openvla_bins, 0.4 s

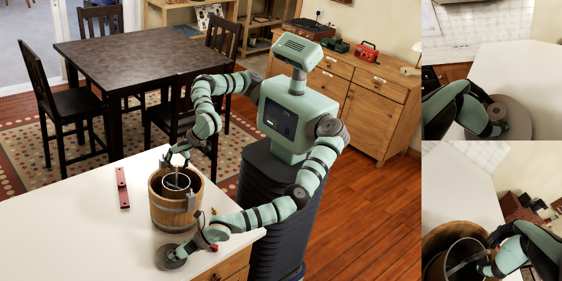R -117 93 1375, -8 85 53, -100 -7 -3, 33, tips 13 17 104, 20 62 105, 6 62 105. L -135 389 1323, -58 40 71, 57 -42 71, 21, tips 14 -15 104, 12 -60 106, 6 -37 53. Base. Camera 1087, 7 -83 -55

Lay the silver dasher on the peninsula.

127 134 133 128 128 128 105 128 128 128 128 128 128 128 128 128 128 128 128 128 128 128 105 127 131 128 129 124 128 128 129 134 128 128 128
